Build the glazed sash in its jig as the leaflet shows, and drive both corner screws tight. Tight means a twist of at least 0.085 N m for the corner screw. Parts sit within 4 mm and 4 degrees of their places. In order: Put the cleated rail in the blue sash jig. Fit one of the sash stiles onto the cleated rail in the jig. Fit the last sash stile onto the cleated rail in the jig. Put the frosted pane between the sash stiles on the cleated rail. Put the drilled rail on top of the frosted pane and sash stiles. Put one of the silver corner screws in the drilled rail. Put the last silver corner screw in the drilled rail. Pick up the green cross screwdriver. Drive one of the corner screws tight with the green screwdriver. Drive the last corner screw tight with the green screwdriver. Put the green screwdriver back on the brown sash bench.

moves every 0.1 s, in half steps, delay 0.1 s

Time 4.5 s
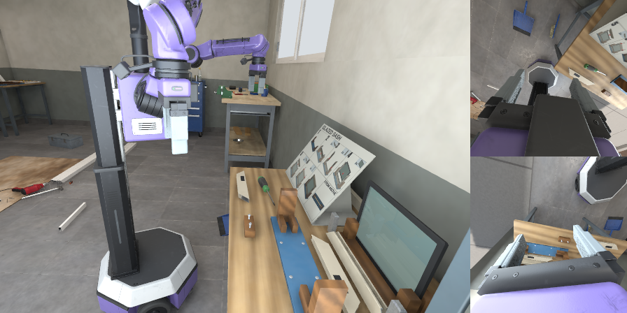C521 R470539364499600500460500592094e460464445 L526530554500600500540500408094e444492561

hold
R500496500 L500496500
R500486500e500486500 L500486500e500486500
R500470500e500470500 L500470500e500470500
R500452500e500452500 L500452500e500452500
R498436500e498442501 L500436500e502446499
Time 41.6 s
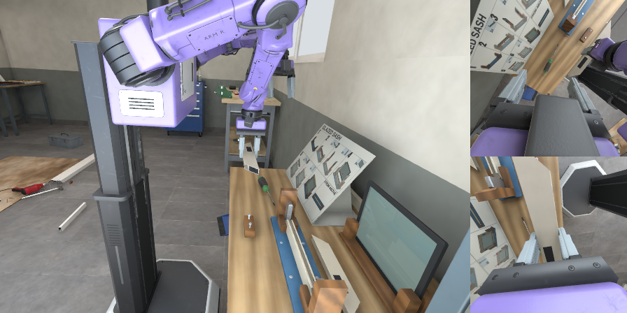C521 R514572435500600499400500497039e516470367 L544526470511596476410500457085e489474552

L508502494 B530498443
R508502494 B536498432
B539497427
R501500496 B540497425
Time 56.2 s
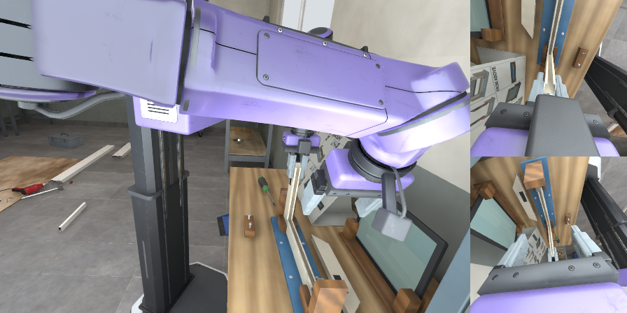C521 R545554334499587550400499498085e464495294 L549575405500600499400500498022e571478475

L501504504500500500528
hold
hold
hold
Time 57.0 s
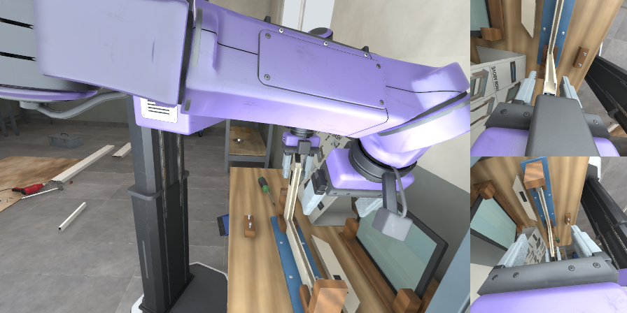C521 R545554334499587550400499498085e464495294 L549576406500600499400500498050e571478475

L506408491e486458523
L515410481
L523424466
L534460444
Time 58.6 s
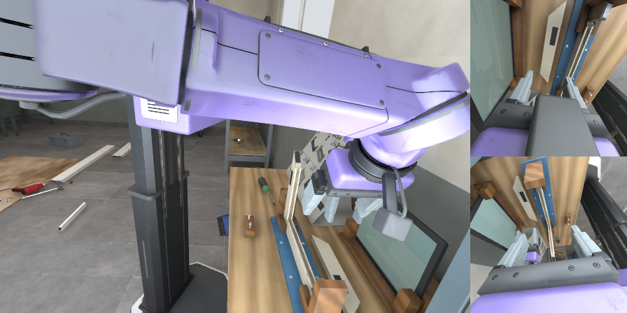C521 R545554334499587550400499498085e464495294 L571588367498600500400498498062e564498443

L507620498
L503596503499500498500
L501570504
L499544504
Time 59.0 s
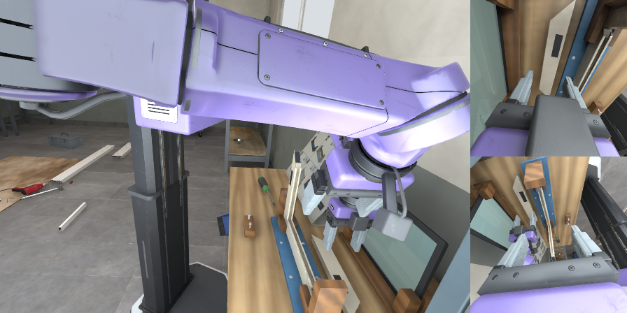C521 R545554334499587550400499498085e464495294 L573606365499600500400499498062e559512438

hold
hold
hold
hold
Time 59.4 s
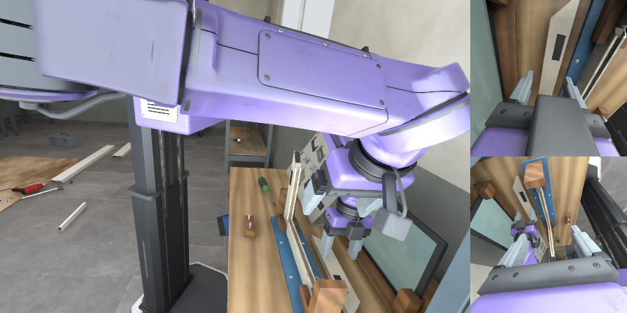C521 R545554334499587550400499498085e464495294 L573611365499600500400499498062e558515437

hold
L502516509
L502532519
L504552528
L503560532
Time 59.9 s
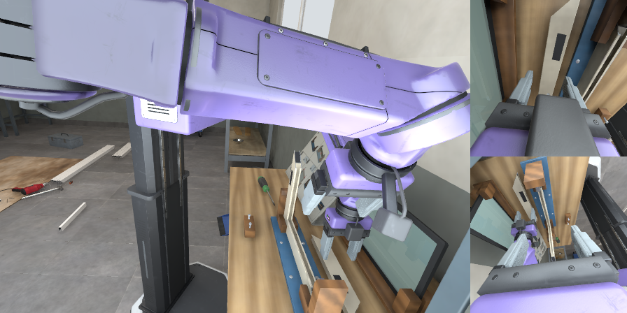C521 R545554334499587550400499498085e464495294 L573613366499600500400499498062e558516437

L501558529
L498548526
L498532518e500520510
hold
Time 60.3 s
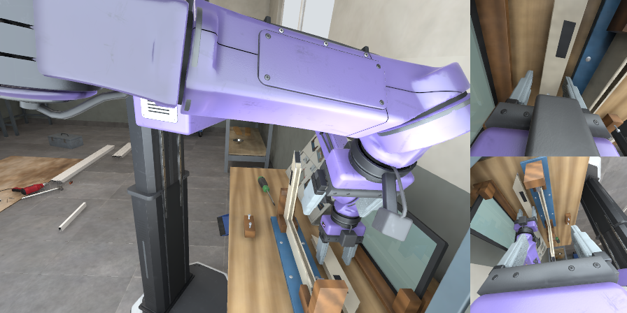C521 R545554334499587550400499498085e464495294 L573621370499600500400499498062e557520439

hold
hold
hold
L500500500500500500460
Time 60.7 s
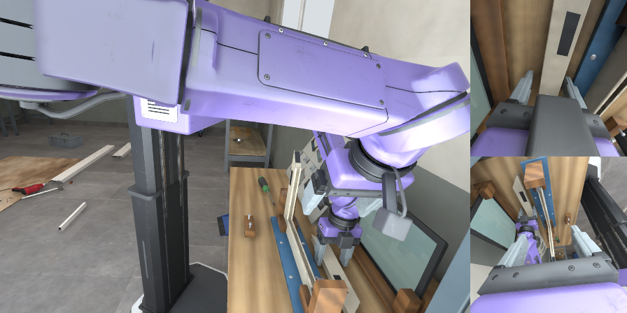C521 R545554334499587550400499498085e464495294 L573623371499600500400499498062e557521440

L500500500500500500460
L500500500500500500460
L500500500500500500490
L500498500500500500490
L500482500500500500490
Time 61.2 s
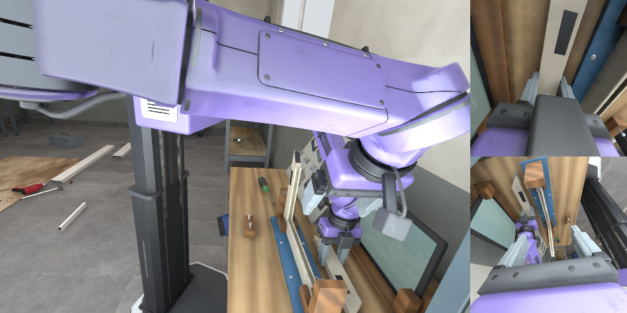C521 R545554334499587550400499498085e464495294 L573623371500600500400500498040e557521440

L500464498
L500444498
L500434498
L500438500
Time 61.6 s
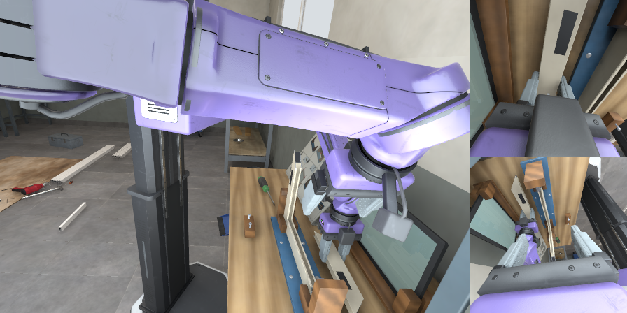C521 R545554334499587550400499498085e464495294 L573619371500600500400500498040e559518440

L500450502
L498468501
hold
hold
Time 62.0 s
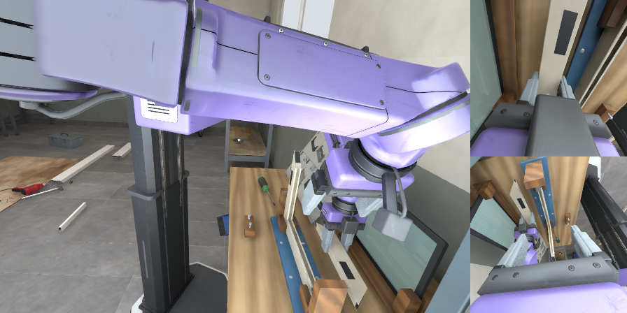C521 R545554334499587550400499498085e464495294 L573611371500600500400500498040e562512442

hold
hold
R500494500501506506465
R502486500502514511500
R504472501504524519500
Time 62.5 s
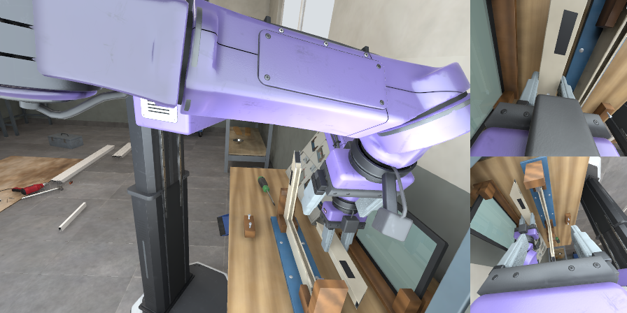C521 R545554334498587550400499498080e464495294 L573611371499600500400499498040e562511442

R506462501505532524500 L500496500e502504507
R508454502506538528500 L499478498494500501500
R510450502507542531500 L495454497490500500500
R510448502507542532500 L491416494482502500500
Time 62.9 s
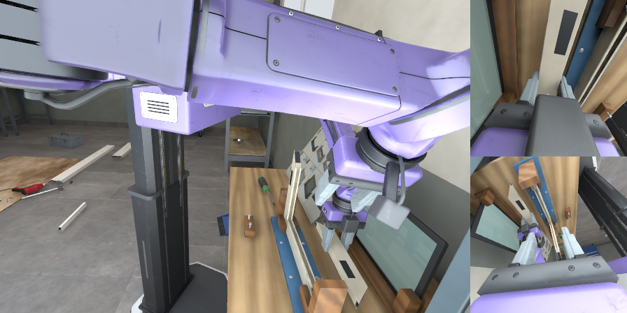C521 R546550334496585552401488512050e465493295 L572611371499600500400499498040e562511442

R510446502507542532500 L487384495475502500500e540418557
R510446500507542532500e509480504 L480358497471502499500e539404575
R512446501507544532500e513480505 L473344500469502501500e535402583
R512446501507544532500e513480505 L471336501467502500500e528402589
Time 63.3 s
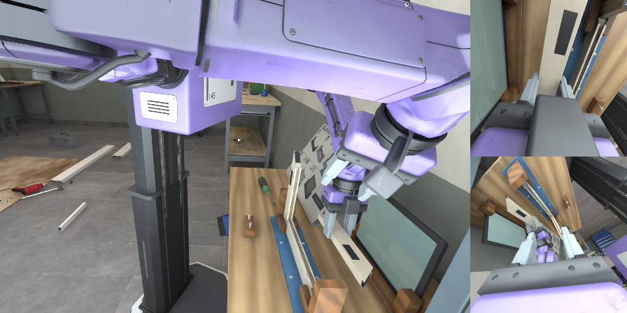C521 R547542334494583556410472532050e467490295 L571597370500599489400500499040e567501450

R511446498507544532500 L469332501467502502500e519408591
R510446500507544532500 L467334500465502502500e511416589
R510448500508542533500 L465338500463502501500e505428588
R510448500508542533500 L465356500461502501500e502444585
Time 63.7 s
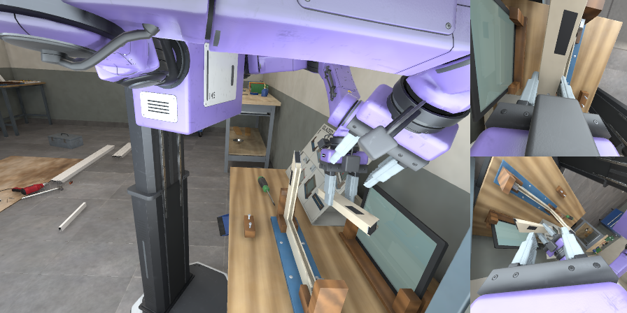C521 R549534334494580560425457550050e469487296 L567573370500596472400500499040e571487463

R513448499508542533500 L466378498459502500500e501462582
R513448499507544532500 L466414496456502502500e502486575
R513448499507544532500 L464446495452502501500e505508573
R513448499507544532500 L464470495452502501500
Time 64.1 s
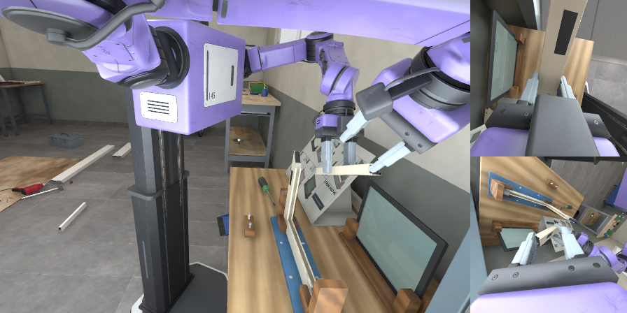C521 R551526334494576564446443562050e470483297 L562553370500589453400500500040e571479475

R510448500507544532500 L466484496454504501500
R512446501507544532500 L472490497463504501500
R510448500507542532500 L478494499473502502500
R510452502507540531500
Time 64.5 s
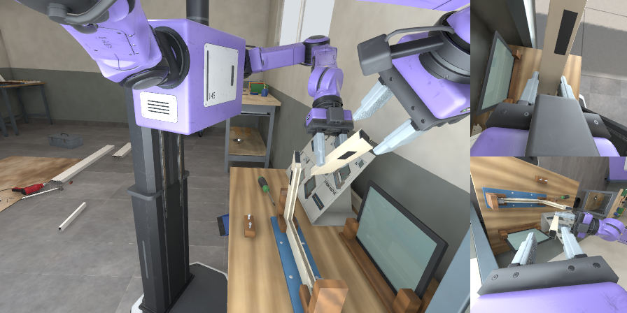C521 R553519334497574568472434570050e470480298 L557549369499576435400500501040e572483484

R507460504506536526500 L492498500490500500500
R505478512505528522500
R505496522504520515500
R504514528
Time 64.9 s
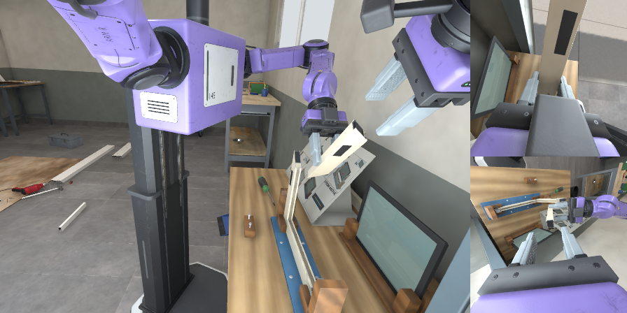C521 R554512334500571570495430571050e470477299 L555549369499571429400500502040e572485487

R504522528
R501520521
hold
hold
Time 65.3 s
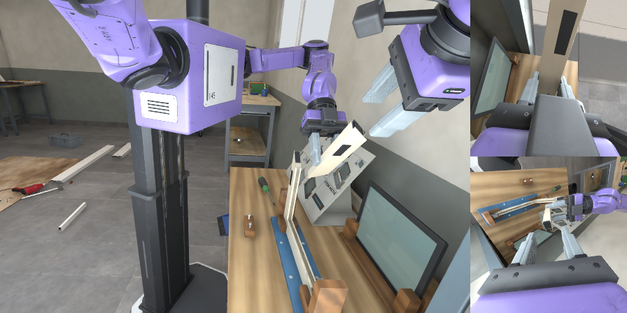C521 R555514338500570571502429570050e470477299 L555549369499570429400500502040e572486487

hold
hold
hold
R501514513500502500500
R502530527
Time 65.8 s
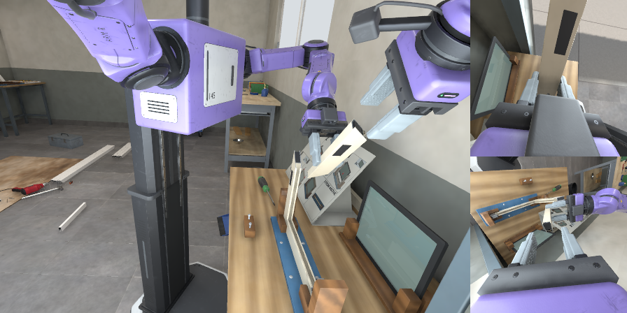C521 R555515339500570571502429570050e470477299 L555549369499570429400500502040e572486487

R501550548
R501564562
R501568570e509522496
R502566568
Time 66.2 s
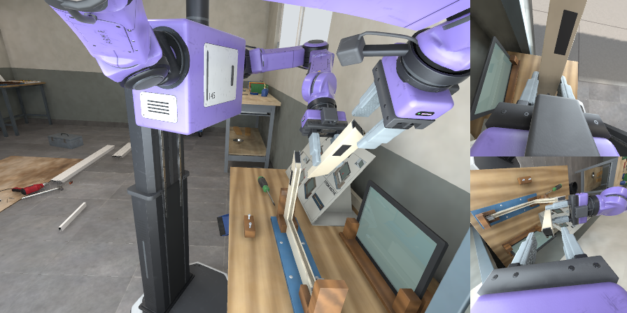C521 R555522345501570571502429570050e471478298 L555549369499570429400500502040e572486487

R500556558
R499542545
R499526529
hold
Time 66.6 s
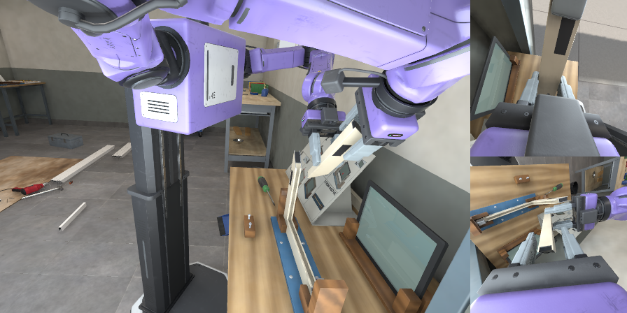C521 R555530354501570571502429570050e473481298 L555549369499570429400500502040e572486487

hold
hold
hold
R500500500500500498460
R498500500500500498460
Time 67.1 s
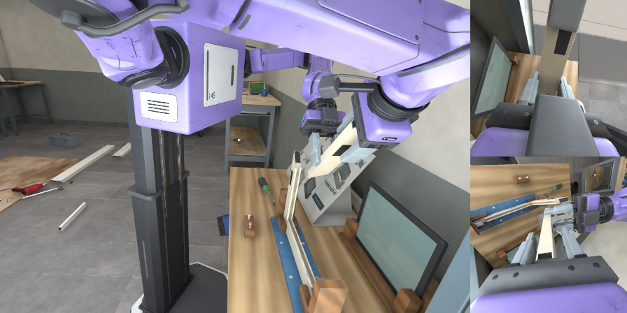C521 R555532355501570571502429570050e473481298 L555549369499570429400500502040e572486487

R498500500500500500460
R498500500500500500478
hold
hold
L502500500500500500530
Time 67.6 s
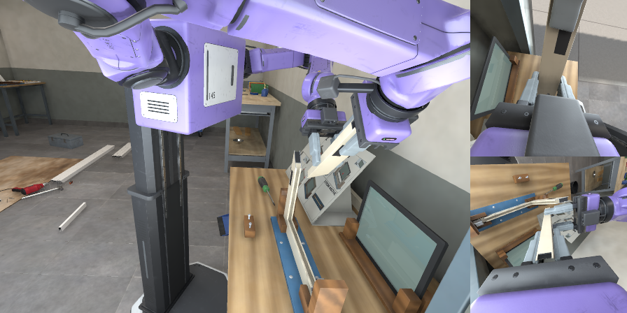C521 R555532355501570571502429570022e473481298 L555549369499570429400500502040e572486487

hold
L500500500
hold
L498492508
L499480520
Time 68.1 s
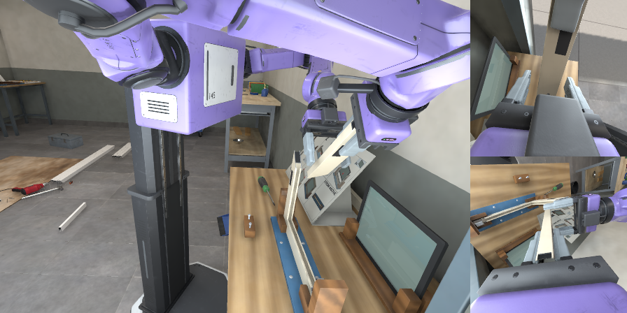C521 R555532355501570571502429570022e473481298 L555549369499570429400500502070e572485487

R500498500499496498500 L499462539
R497500497495490497500 L499446553
R496502493492480492500 L506440561502500500470
R495506488488470489500 L513446557506500501500
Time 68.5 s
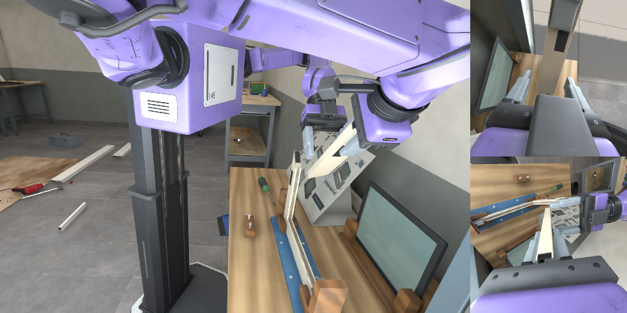C521 R555532355501571571500429571022e473481298 L555545373499570429400500502070e571483492

R493510486485462484500 L528466544514500501500e485480537
R492512484481456483500 L549494528524500502500
R490512481482454481500 L569522511535500500500
R491512479480452481500 L584544500543498500500
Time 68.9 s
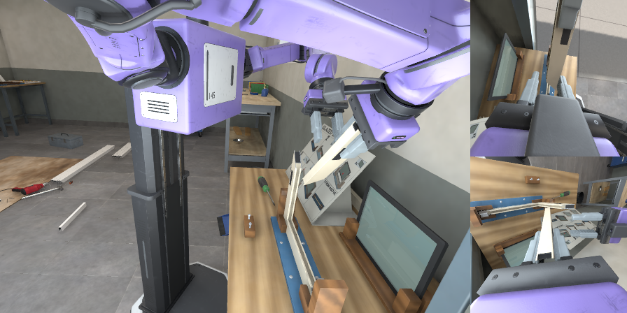C521 R554533353494576565484435574022e476481299 L559539380499574432400500501040e569479499

R491512477482452481500 L595556492548498499500
R491512477480452481500 L601560490549498500500e515502405
R491512479480452481500 L604562488549498500500e513510396
R491512479480452481500 L604562488549498500500e508516389
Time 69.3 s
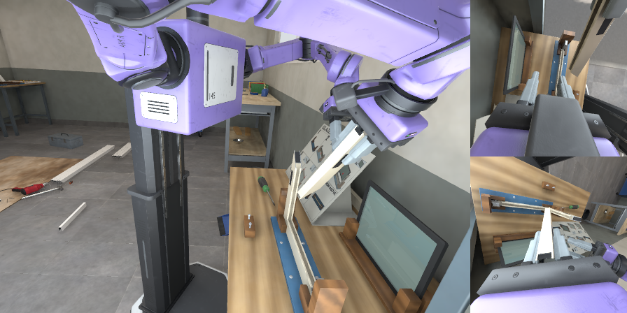C521 R552535350487582555460445573022e478480300 L572546380499587451400499501040e570478489

R493512480482454481500 L601564490549498500500e503520379
R493510480482454481500 L601560490549498500500e495526375
R495510478482454481500 L597556491548498499500e489536374
R495510478480452481500 L591548491544498498500e484542381
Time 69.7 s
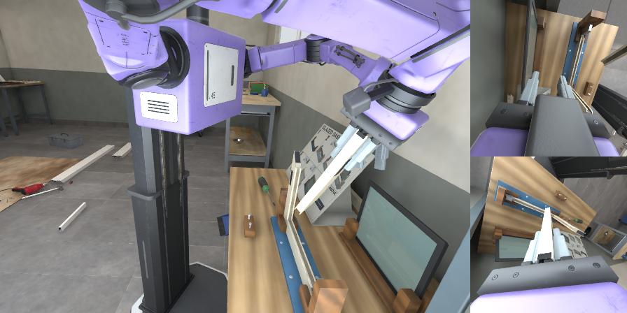C521 R551537347484589543438457565022e479479301 L587556378499597474400499500040e571481472

R497512479480452481500 L574540493537498499500
R496512481480452481500 L557528495528498496500
R496510481480452481500e499506498 L538518497519498496500
R495510478480454481500e493510494
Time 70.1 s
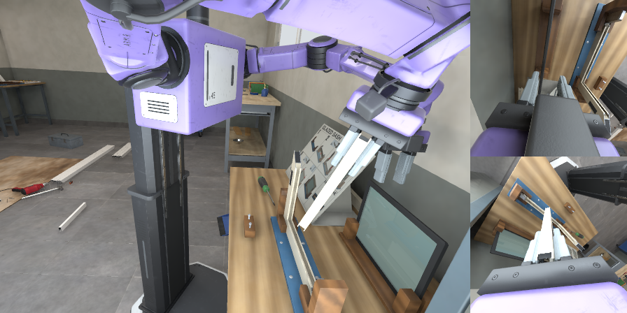C521 R551539344484594530420470552022e480479301 L599562377498600495400498499040e569487456

R495508478480454481500 L508504500
R495508478482454481500
R497508479482452481500
R499508479480452481500
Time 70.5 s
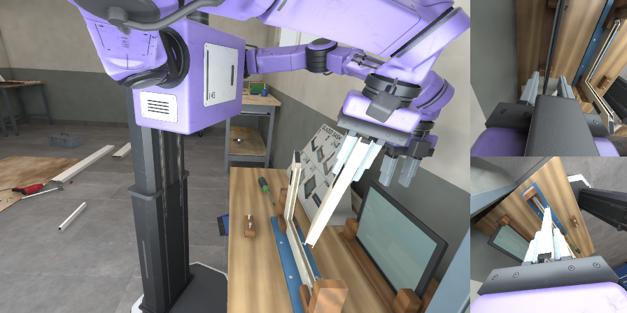C521 R550540340488598517407483533022e479480300 L602563377500600499400500498040e568488452

R498508481481454483500
R500506484481458483500
R499504485485466486500
R500502490488474489500
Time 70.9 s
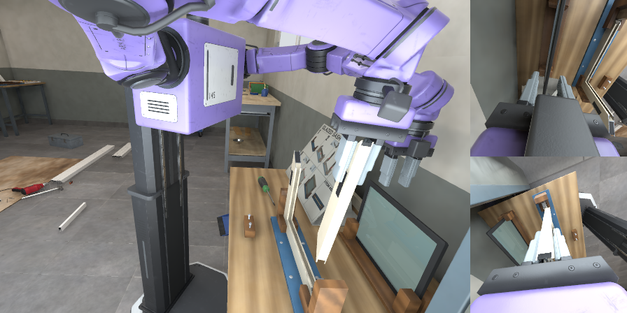C521 R550542337495600505401494511022e477481299 L602563377500600499400500498040e568488452

R499502494492482492500
hold
hold
R500498500500498500500
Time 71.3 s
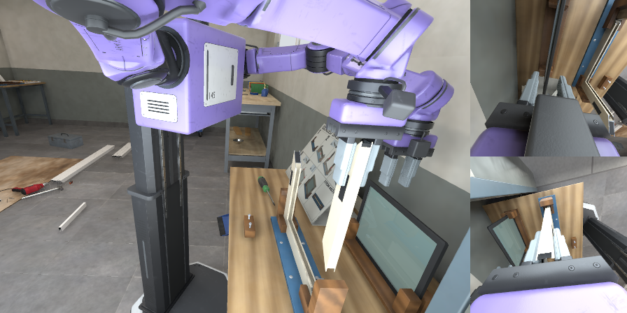C521 R550542336500600499400500499022e475481299 L602563377500600499400500498040e568488452

hold
hold
hold
R498510500
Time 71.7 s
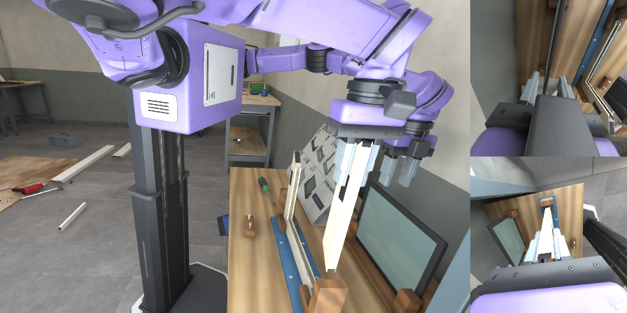C521 R550542336500600499400500498022e475481299 L602563377500600499400500498040e568488452

R498522500500498500500e497516495
R500536500
R502544500
R502544500
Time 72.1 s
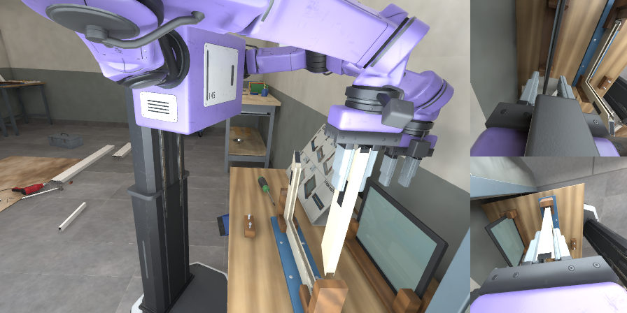C521 R549545336499600499400499498022e475483298 L602563377500600499400500498040e568488452

R502540500
R500526500
hold
hold
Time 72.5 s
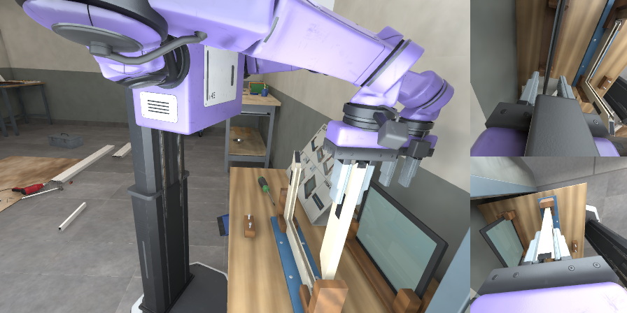C521 R550551336499600500400499498022e476485298 L602563377500600499400500498040e568488452

hold
hold
R500504502
R498508501
R498518501
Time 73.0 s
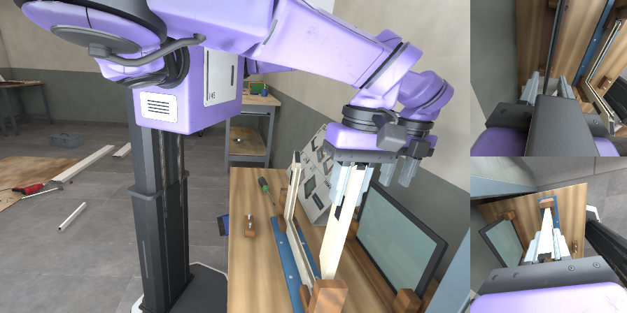C521 R550552336500600500400500498022e476486298 L602563377500600499400500498040e568488452

R498526501
R500532500
R502538500
R502540500
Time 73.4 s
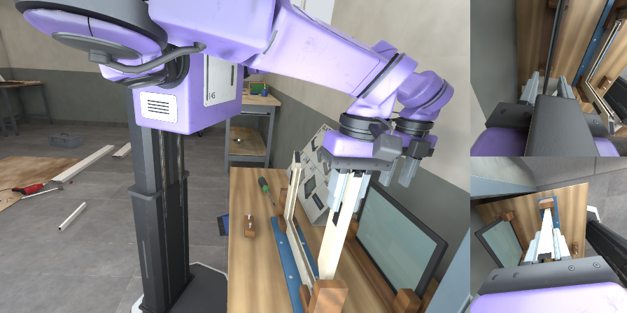C521 R550555336500600499400499498022e476487298 L602563377500600499400500498040e568488452

R500544500e506522499
R498548500e504524499
R498552500e501528496
R498558500
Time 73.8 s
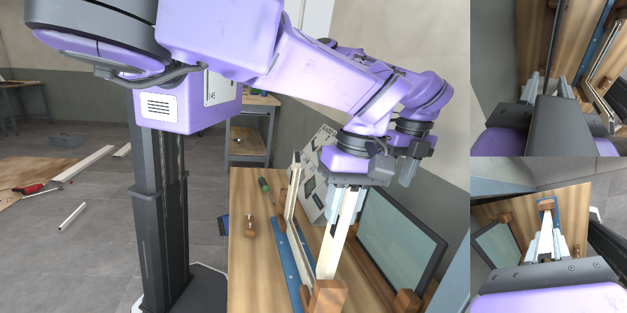C521 R550562336499600500400499498022e477489298 L602563377500600499400500498040e568488452

R500562500
R500558500
R500550498
R500538498
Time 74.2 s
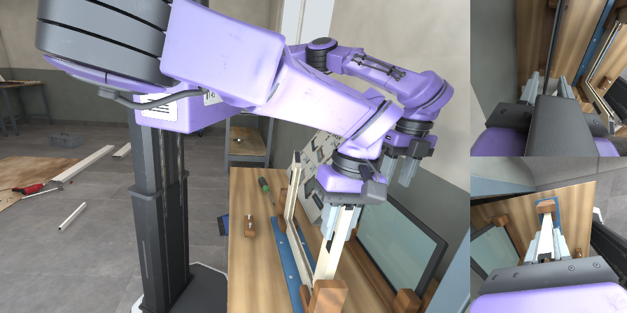C521 R550571336499600500400499498022e479493298 L602563377500600499400500498040e568488452

R500530498
R500520498
R500512498
hold
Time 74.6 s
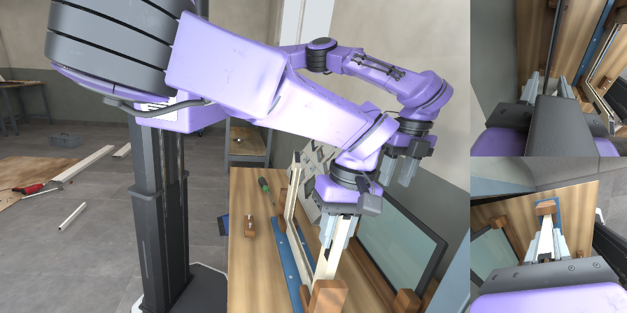C521 R550575336499600499400499498022e480495298 L602563377500600499400500498040e568488452

hold
hold
R500508498502500500528
hold
hold
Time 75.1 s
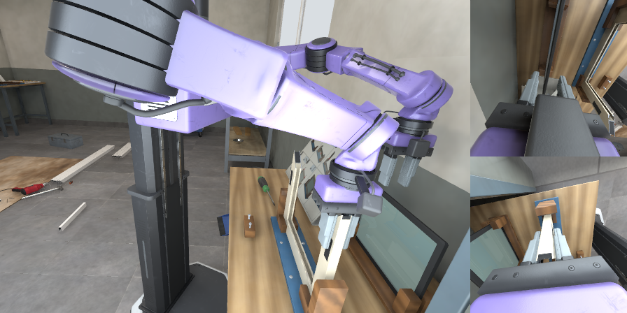C521 R550575336499600499400499498039e480495299 L602563377500600499400500498040e568488452

hold
R498488501
R496472501
R496448499
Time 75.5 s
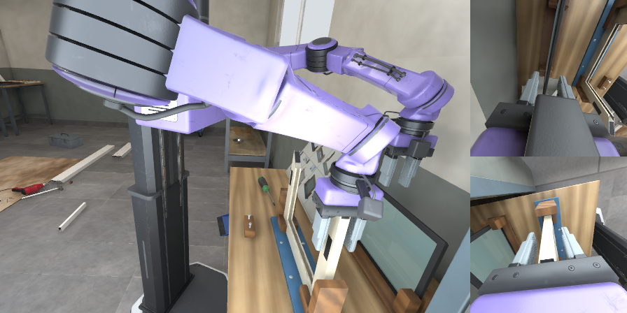C521 R550576335499600500400499498050e480495298 L602563377500600499400500498040e568488452

R496420499e483474496
R496396493498500500535
R490380481
R487378462
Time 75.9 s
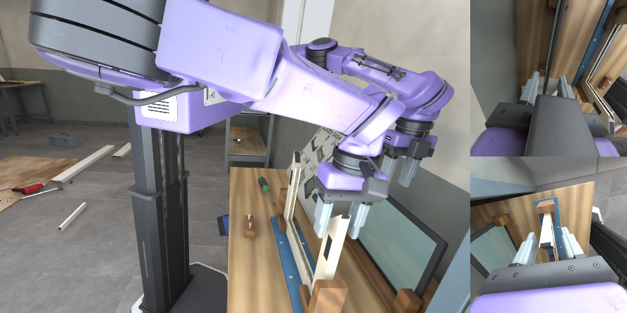C521 R549567335499600500400499498055e477492298 L602564377500600499400500498040e568488452

R484386440
R483404426
R482422423
R484442432500502500500e461496492
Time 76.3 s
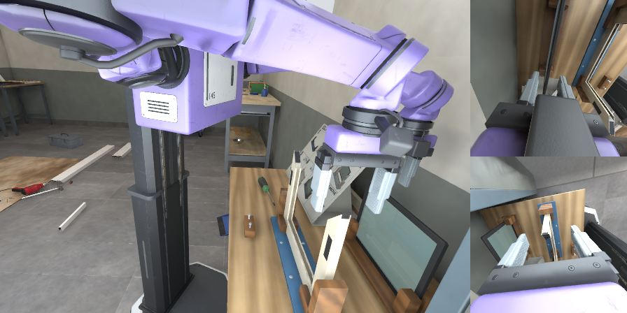C521 R547549328500600499400500498085e471486297 L602563377500600499400500498040e568488452

R486460447
R492474465
R495486480
R498492489500500502500
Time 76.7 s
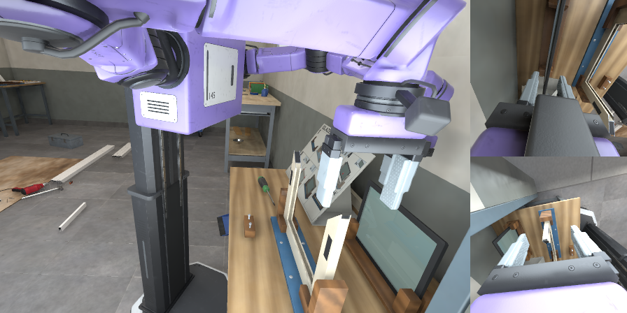C521 R545542319500600499400500499085e465485296 L602563377500600499400500498040e568488452

hold
hold
R500500500
hold
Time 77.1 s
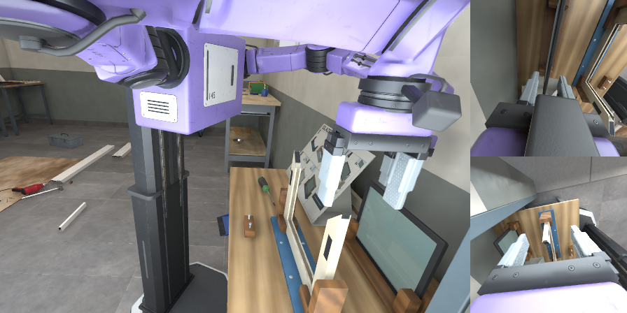C521 R545541318499600499400499499085e465485296 L602563377500600499400500498040e568488452

L500508500500500500492
L500524498
L499542498
L499558498
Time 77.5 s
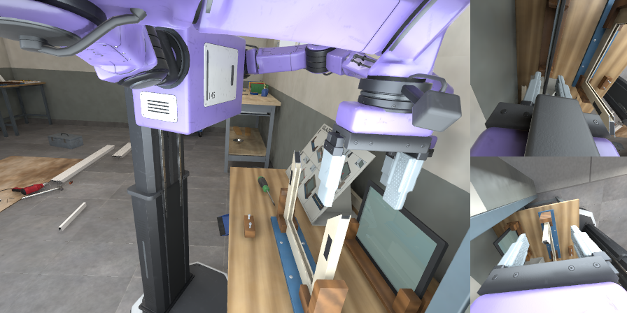C521 R545541318499600499400499499085e465485296 L602564377500600499400500498032e568489451

L500562500
L502556500
L500542500
L500526500
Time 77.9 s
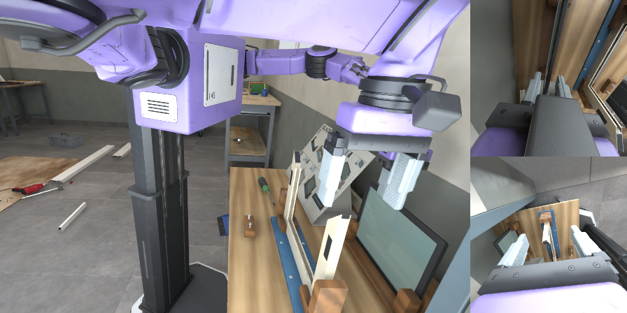C521 R545541318499600499400499499085e465485296 L602573377500600500400500498032e567493450

hold
hold
hold
hold
